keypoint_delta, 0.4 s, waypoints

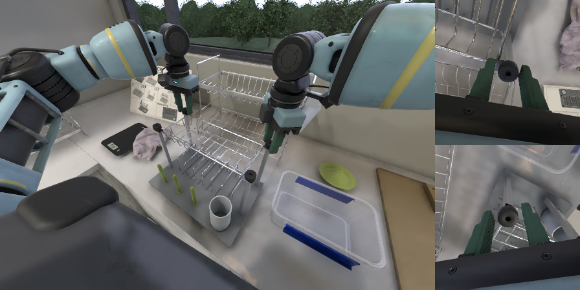R 146 269 294, 0 100 0, 8 0 -100, 38. L -119 269 479, 0 100 0, -87 0 50, 33. Base. Head 26 43. Camera 1353, 0 68 73, 100 0 0

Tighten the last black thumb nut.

R500500500 L500500501495500487505500512 B500500500
